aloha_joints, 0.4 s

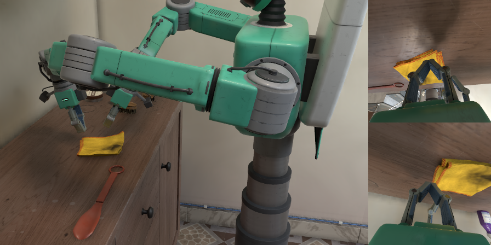R joints 102 16 70 109 -115 -67 87, 508 -16 885, 46 12 -88, -25 97 0, 0. L joints 99 5 67 60 -57 -82 -118, 565 47 885, -25 -6 -97, 24 -97 0, 0. Torso joints 274. Base. Camera -10 1019 1390, 23 -89 -40, -96 -27 2
[1.733, 0.095, 1.164, 1.053, -0.995, -1.437, -2.059, 0.00, 1.772, 0.274, 1.225, 1.899, -2.003, -1.165, 1.521, 0.00, 0.274, 0.000, 0.000, 0.000]

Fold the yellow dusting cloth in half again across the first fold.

[1.666, 0.058, 1.174, 0.917, -0.940, -1.515, -2.143, 0.00, 1.742, 0.252, 1.201, 1.861, -2.033, -1.139, 1.526, 0.00, 0.273, 0.000, 0.000, 0.000]
